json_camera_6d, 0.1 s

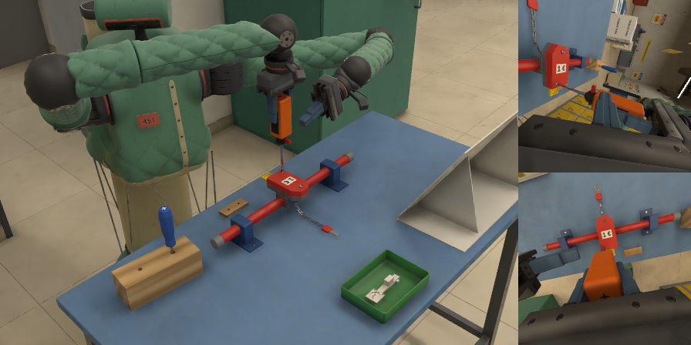R 53 -145 1459, 5 83 56, -71 42 -57, 42. L 116 -131 1483, -66 65 -38, -25 -67 -70, 0. Base. Camera 959, -5 -83 -56
{"right": {"position": [0.053, -0.145, 1.459], "rotation": [0.703, 0.369, -0.608, -0.709, 0.419, -0.567], "gripper": 0.042}, "left": {"position": [0.116, -0.131, 1.483], "rotation": [0.705, 0.371, -0.605, -0.253, -0.665, -0.702], "gripper": 0.000}, "base": [0.000, 0.000, 0.000]}

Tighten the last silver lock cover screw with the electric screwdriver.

{"right": {"position": [0.053, -0.141, 1.462], "rotation": [0.702, 0.370, -0.609, -0.711, 0.422, -0.563], "gripper": 0.032}, "left": {"position": [0.116, -0.131, 1.483], "rotation": [0.704, 0.371, -0.605, -0.253, -0.665, -0.703], "gripper": 0.000}, "base": [0.000, 0.000, 0.000]}
